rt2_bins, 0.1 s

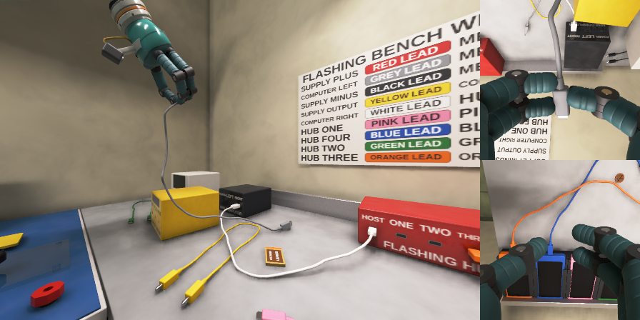R 333 -440 232, 0 0 -100, 26 96 0, 22, tips 0 -20 146, 12 19 147, -12 19 146. L 464 279 312, 54 -26 -80, 44 90 0, 7, tips 0 14 129, 12 -10 130, -12 -11 130. Base. Head 22 0. Camera 182 34 186, 93 37 0, 37 -93 0

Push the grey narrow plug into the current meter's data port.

0 128 128 128 128 128 128 211 128 128 128 128 128 128 128 128 128 128 128 128 128 128 128 255 128 128 128 128 128 128 128 128 128 128 128 128 128 128
